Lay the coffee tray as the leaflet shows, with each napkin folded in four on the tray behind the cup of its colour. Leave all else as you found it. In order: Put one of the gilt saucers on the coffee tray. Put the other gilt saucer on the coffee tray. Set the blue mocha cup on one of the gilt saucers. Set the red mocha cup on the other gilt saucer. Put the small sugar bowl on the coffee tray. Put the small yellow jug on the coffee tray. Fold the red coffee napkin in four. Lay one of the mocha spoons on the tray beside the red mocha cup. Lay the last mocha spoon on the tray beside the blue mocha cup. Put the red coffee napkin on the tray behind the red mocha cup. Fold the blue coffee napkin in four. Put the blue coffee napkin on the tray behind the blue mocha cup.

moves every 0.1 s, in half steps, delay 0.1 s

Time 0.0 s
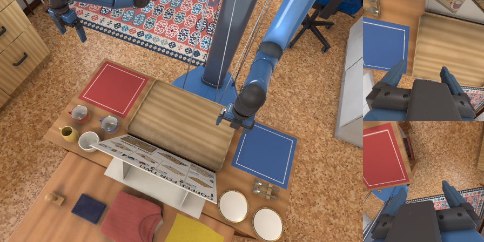C565 R394689439500600500409500541094e468652462 L561693334500600500409500541094e597659401

hold
L501500498498502499500
L503502492496506499494
L505506487493512495500
L508510484489516494494
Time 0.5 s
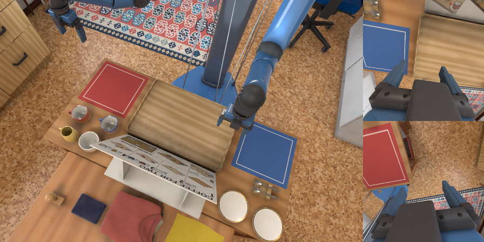C565 R394689439500600500409500541094e468652462 L562693333501600497411502545088e597659401

L508512477486520493500
L510512472484524492494
L511514470482526491500
L511514470482526491494
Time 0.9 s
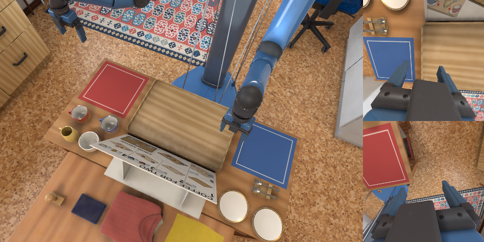C565 R394689439500600500409500541094e468652462 L564696327506599485421514559076e598660403

L508514471482526491500
L509514469482526491494
L511512470480526491500
L509512469480526491495
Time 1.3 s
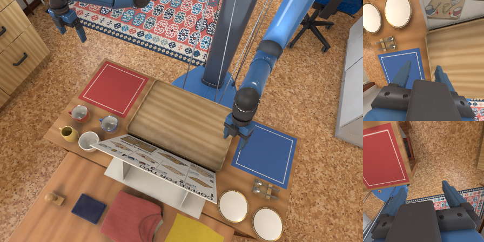C565 R394689439500600500409500541094e468652462 L566700320508595470435528571064e599662406

L508512471482526491500
L510512472482526491494
L508512471482526491500
L508512471482526491494
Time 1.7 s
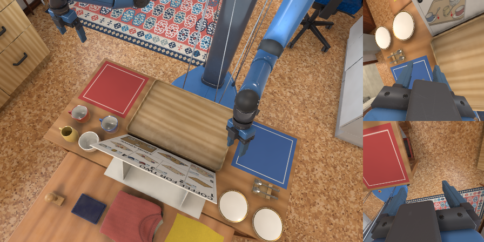C565 R394689439500600500409500541094e468652462 L567702313506589456453542578053e601663409

L508512471482526491500
L506510470482526491494
L506510470482526491500
L508512473482526491494
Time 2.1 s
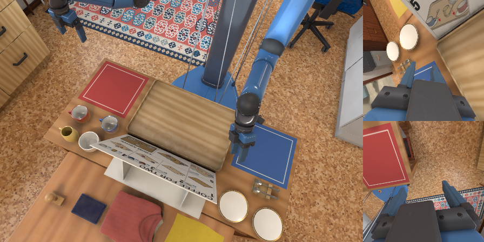C565 R394689439500600500409500541094e468652462 L569705306502582443472555579041e604664411

L508512473480526491500
L508510471479526493494
L508512471482528491500
L506512472482526491495
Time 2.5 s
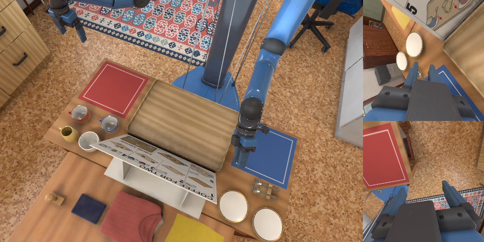C565 R394689439500600500409500541094e468652462 L570708300494573432492567574029e606665413

L505510474484524492500
L504510476484524492497
L503508480485520495500
L504506484489516496500
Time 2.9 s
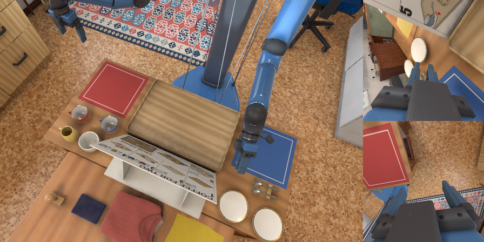C565 R394689439500600500409500541094e468652462 L571710295485565426509576565021e608665413

L502504488491512497500
L503504492494508498500
L502502494496506499500
L501500498498502499503
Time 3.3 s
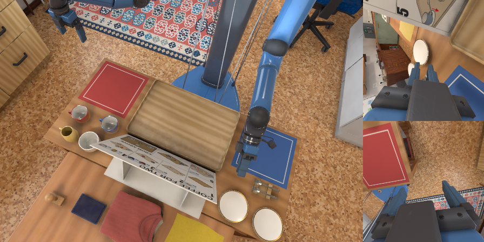C565 R394689439500600500409500541094e468652462 L572711292481562424515579560021e608665412

hold
hold
L500498500
L500498500500500500496
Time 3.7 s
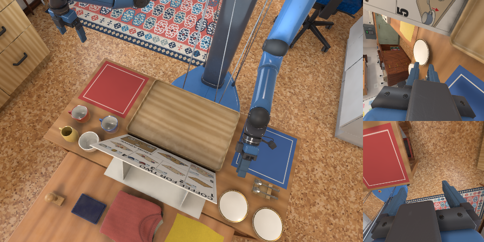C565 R394689439500600500409500541094e468652462 L572711292481562424515579560024e608665413

hold
hold
L499506496500500500505
L499514491
L499518485498500499500
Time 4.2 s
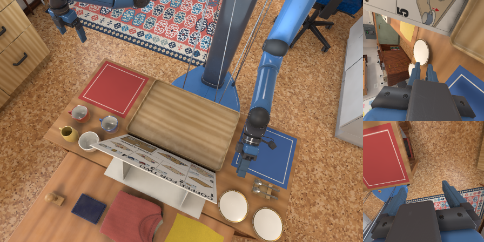C565 R394689439500600500409500541094e468652462 L572712292481562424515579560019e608664411

L499524478
L499530474497500501500
L497532471495500502497
L497530473496500501507
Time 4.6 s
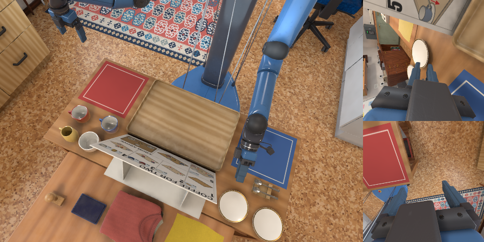C565 R394689439500600500409500541094e468652462 L571718287481560422514580558016e606662405

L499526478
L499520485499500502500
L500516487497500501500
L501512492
